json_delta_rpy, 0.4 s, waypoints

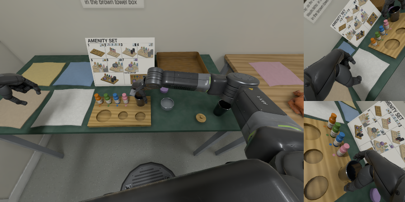R 496 -36 83, 0 -1 -100, 86 51 0, 89, tips 15 -6 124, 24 99 125, 7 99 126, -10 40 66, -22 39 59. L 467 409 223, 0 0 -100, -82 57 0, 27, tips 15 -18 124, 16 -76 125, 6 -43 74, -10 -40 66, -21 -39 60. Base. Head -12 52. Camera 74 -14 593, 59 -13 -80, -21 -98 1

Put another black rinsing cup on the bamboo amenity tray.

{"right": {"position": {"x": -1.2, "y": -5.9, "z": 49.6}, "rotation": {"roll": 0.0, "pitch": 0.0, "yaw": -0.3}, "thumb": {"thumb_x": -0.1, "thumb_y": 0.4, "thumb_z": 0.1}, "index": {"index_x": 0.0, "index_y": 0.2, "index_z": 0.0}, "middle": {"middle_x": 0.1, "middle_y": 0.2, "middle_z": 0.0}, "ring": {"ring_x": 0.0, "ring_y": -0.1, "ring_z": 0.2}, "little": {"little_x": 0.5, "little_y": -0.2, "little_z": 0.1}}, "left": {"position": {"x": 0.1, "y": 0.0, "z": -0.1}, "thumb": {"thumb_x": 0.1, "thumb_y": -0.4, "thumb_z": 0.0}, "middle": {"middle_x": 0.0, "middle_y": 0.0, "middle_z": 0.1}, "ring": {"ring_x": -0.1, "ring_y": 0.1, "ring_z": -0.1}, "little": {"little_x": 0.3, "little_y": 0.0, "little_z": 0.0}}, "base": {"forward": 0.2, "left": -0.1, "turn_left": 0.0}}
